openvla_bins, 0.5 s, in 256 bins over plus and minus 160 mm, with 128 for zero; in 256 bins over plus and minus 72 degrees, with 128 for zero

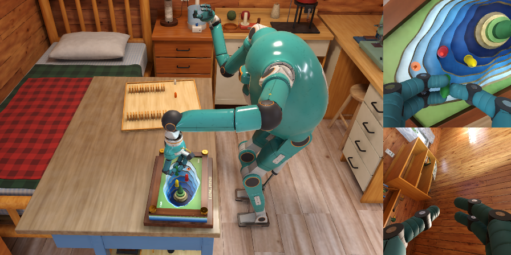R 43 -631 1722, -42 1 -91, 87 -27 -40, 20, tips 0 -20 145, 12 18 147, -12 18 147. L -57 160 1190, 2 77 63, -64 50 -59, 0, tips 0 10 129, 12 -7 130, -12 -7 131. Base. Camera 1765, 0 -78 -62

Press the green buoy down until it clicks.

128 128 128 128 128 128 42 128 128 128 128 128 128 128 128 128 129 135 133 129 128 128 0 128 128 128 128 128 128 128 128 128 128 128 128
